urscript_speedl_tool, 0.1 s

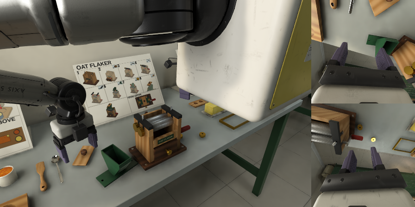R 119 290 653, 0 100 0, 55 0 83, 40. L -223 362 428, 0 100 0, 69 0 72, 75. Base. Camera 1349, 0 45 89, 100 1 0

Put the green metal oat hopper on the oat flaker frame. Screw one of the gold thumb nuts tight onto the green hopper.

speedl(in_tool([-0.050, 0.083, 0.040, 0.01, 0.04, -0.54]), a=5) # right
rq_move(147) # right
speedl(in_tool([0.000, 0.000, 0.000, 0.00, 0.00, 0.00]), a=5) # left
rq_move(50) # left
set_base([0.000, 0.000, 0.00])
